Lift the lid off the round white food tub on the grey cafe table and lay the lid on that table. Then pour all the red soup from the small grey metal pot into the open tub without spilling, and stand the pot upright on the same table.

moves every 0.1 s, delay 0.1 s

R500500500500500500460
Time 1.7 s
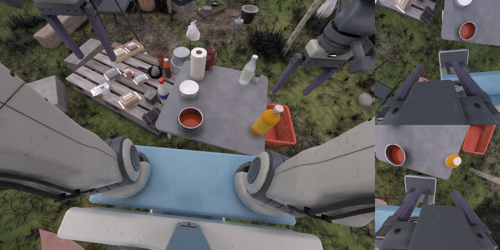C562 R581583321500600500600500491080e552497257 L443563333500600500600500490080e461498263

R497504504501501502460 L502505505501502499500
R492511511502501505460 L506514512502505498500
R485521521503502509476 L511528523503509496500
R478530531504503513500 L516541533505513495500
R472537538505504516500 L519550540506516493500
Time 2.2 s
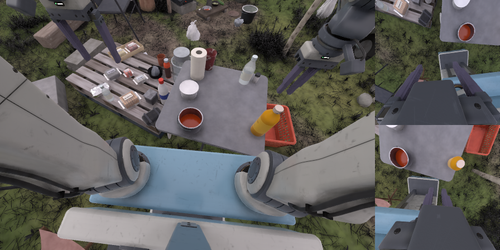C562 R578588326493600502599508489020e554498262 L445570339503600502598497483080e460497267

R469542543506504519500 L521554544507518492500
R467545546507505520500 L521556545508519492500
R466546548507505520500 L521556546508519492500
R466546548507506520500 L521556547508520492500
R467545547507506521500 L522556548509520491500
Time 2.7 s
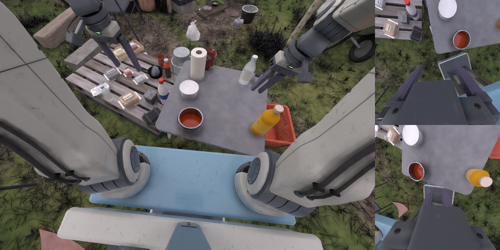C562 R565605343468594511593533485020e562502281 L453591356515598509591490459080e457499284

R467545547507506521500 L523556548509520491500
R466544547508505521500 L523556548509520491500
R466544548508505521500 L522556547509520491500
R466545548508505521500 L521556547509521491500
R467544548508506521500 L521556547509521491500
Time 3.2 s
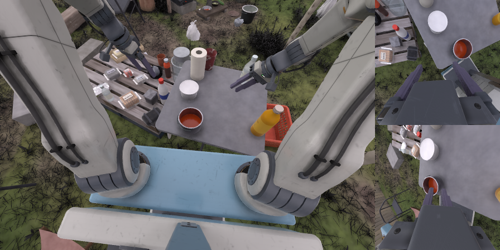C562 R552622361445581521579559483020e570514304 L462612374530595513575485435080e453509307

R467543547508506521500 L521557548509520491500
R467543547508506521500 L521558548509520491500
R467543548508506521500 L520558548509520491500
R468543547508506522500 L520558547509520491500
R470543545508506522500 L521557547508520491500
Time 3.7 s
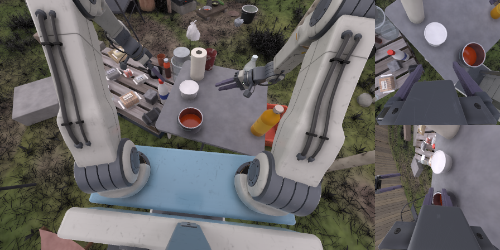C562 R539639379427560532559579484020e574536324 L470634392544589512553486416080e450528330

R472543540508506522500 L522557544508520491500
R474543535508506523500 L523559540509521491500
R478543529508506523500 L523559532510522490500
R481544523509506523500 L524558523510522490500
R485544517508506522500 L522554513510522490500
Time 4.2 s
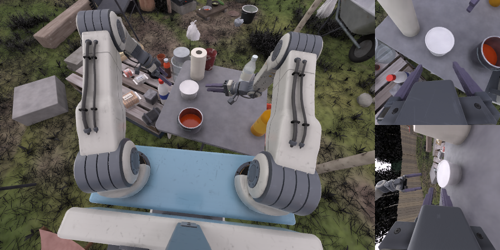C562 R529657393415531543529595490020e575567336 L479659407558581506523492403080e449558345

R488542513508506522500 L520549505509522490500
R492536509507505519500 L516541501508519492500
R494528506506504516500 L512532499506515493500
R497518503504503510500 L508521499505510495500
R498510501502502506500 L505512499
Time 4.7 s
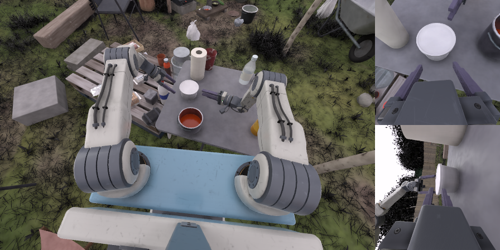C562 R526669396413509549508600496020e574596336 L484672408566575500501499400080e450582348

hold
hold
hold
hold
R493501504 L506502501
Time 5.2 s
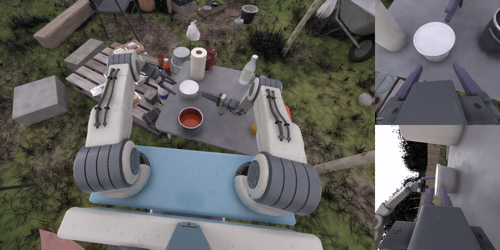C562 R526670396414507550506600496020e573598336 L485673408567574500499500400080e450584348

R486501509 L512505501
R482502511 L517507502
R483501511 L518508502
R485500509 L517507502
R488499508 L516506501
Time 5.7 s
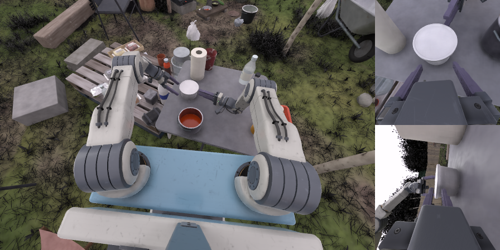C562 R520671400414507550506600496020e569600336 L490676408567574499499500400080e453587348

R492497505 L512504501
R495495502 L508502500
R497494501 L506501500
L506500500
R498498502 L507500499
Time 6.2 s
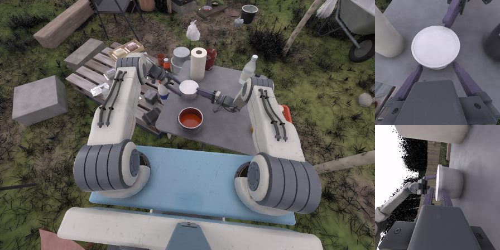C562 R518669401414507550506600496020e567599337 L494677408567574500499500400080e455587349

R496499503 L508500498
R494500504 L508500496
R492500504500500499500 L509500494
R491500505497500495500 L509500493
R491499504495500490500 L509500493
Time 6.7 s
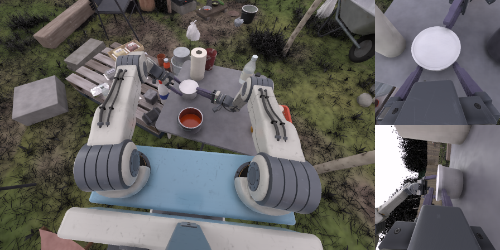C562 R518669401414508551507600495020e567598337 L495677409566575502502501400080e456585349

R491499504492499486500
R491499504491499484500
R491500504491499484500
R491500503491499485500
R494500502495499491500 L506500494
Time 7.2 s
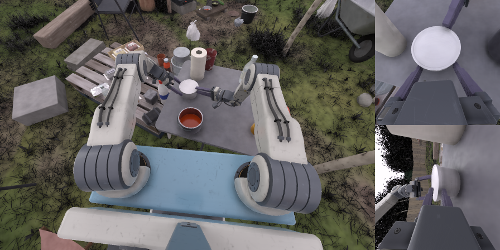C562 R517669402418531549527595484021e565583339 L495677409566575503503501400080e456584349

R497500500500499499500 L503500496
R500501498505499508500 L501501497
R502501498508499514500 L500501498
R502500498507500513500 L500501499499503499500
R502500499
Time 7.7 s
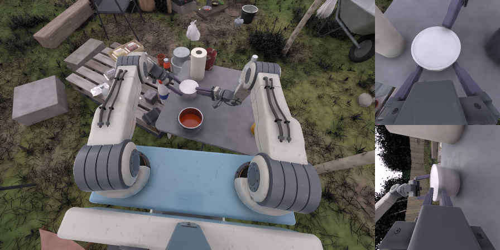C562 R518670401416524549521597487020e566588339 L495677409567574501500501400080e456587349

hold
hold
L500500499
hold
hold
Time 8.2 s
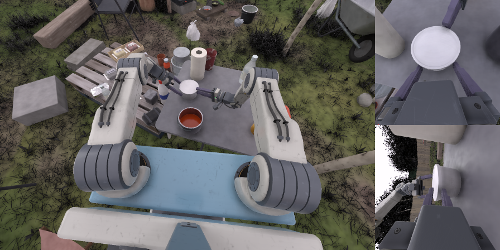C562 R518670401416520549518598489020e567590338 L495677409567574499499500400080e456588349

R500500499500500500480 L492497500
L484493500
L475485500
R500499500 L471477500
R500495500 L469469501
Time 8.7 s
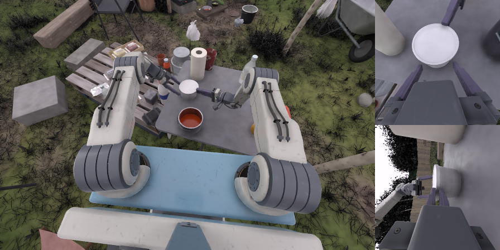C562 R518670401416520550517598490009e567590338 L489674409567574499499500400080e452585348

R499490500 L470463501
R498481500 L472461502
R498474501 L476462501
R498471501 L481467499
R498474501 L486474499
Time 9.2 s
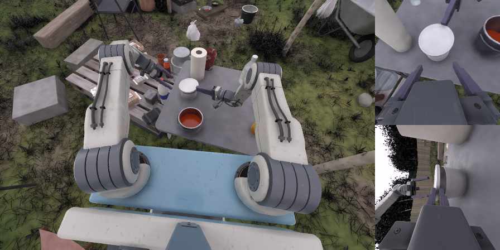C562 R518663401416521550518598489008e566583339 L479660409567574500499500400080e446574348

R499482500 L491483499
R499490500 L495491499
hold
hold
hold
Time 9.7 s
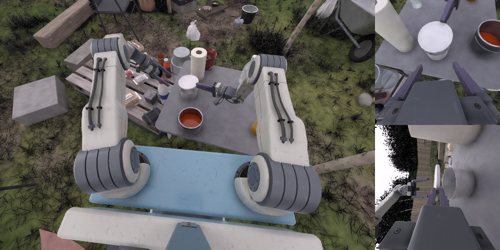C562 R517658401416521549518598489008e566578339 L476656409567574499499500400080e445571347

hold
R506499500500503500500 L503499498499498501500
R512499500499507499500 L505499494498495502500
R522499499499513499500 L509498490497492503500
R529499497498518498500 L511498486496490504500
R535499496498522498500 L513497484495487505500
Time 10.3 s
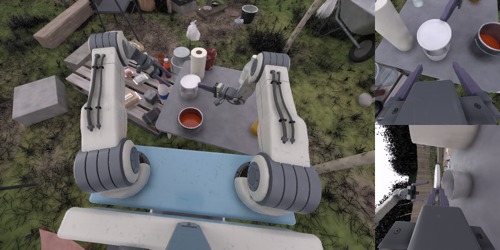C562 R522658401421522558517598487008e568575339 L478655406565576502506498400080e447564346

R538499496497524497500 L515496482495486506500
R539499496497525497500 L516496481494485506500
R540499497497525497500 L516496480494484506500
R541499496497525498500 L516496479493484506500
R542501496497525498500 L516496479493484506500
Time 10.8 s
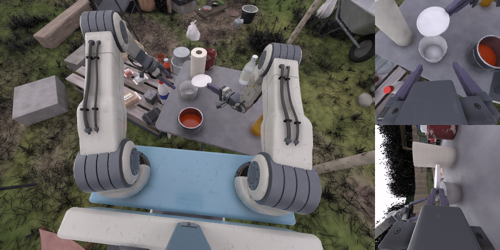C562 R537658400444527579515596478008e570568338 L484654399558581508526491404080e452550343

R541509495496524497500 L516495479494484507500
R537519494496521497500 L516495479494484507500
R527534495496515497500 L516495480494484507500
R516544497496509498500 L516496480493484506500
R507545500 L515496480493484506500
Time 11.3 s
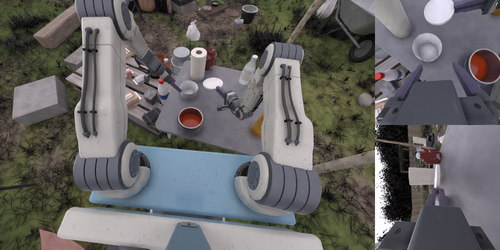C562 R550666398466532589511595470008e570572338 L490652392549586513547487413080e460539338

R502539500498502499500 L515496480494483506500
R500532500 L515496480494483506500
R499526500 L515496481494484506500
R499517500 L511497486
L506498492497494503500
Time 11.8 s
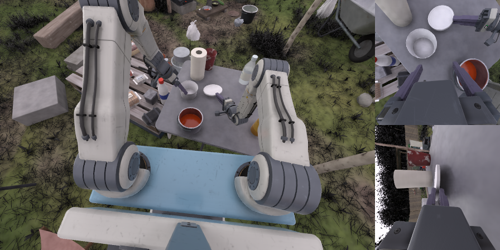C562 R550678398468534589511594468008e570583338 L496651384539591515565485426080e467532333

hold
R500502500
L500500499
hold
R500501500498500500515 L501500499500499500460
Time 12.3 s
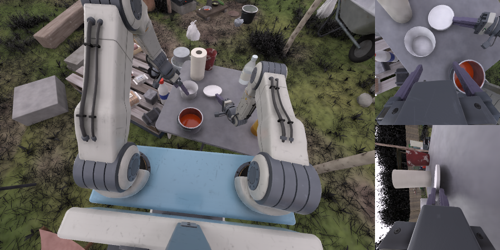C562 R550679398468533589511594469008e570584338 L497651384537592515567485427080e468532333

R500504501495500499508 L505499494498495502460
R500507501492500497500 L510498488496490504470
R500508501491500496500 L514496482495487505500
R500509500491500496500 L516496480494484506500
R501507495493500497500 L517496479494484506500
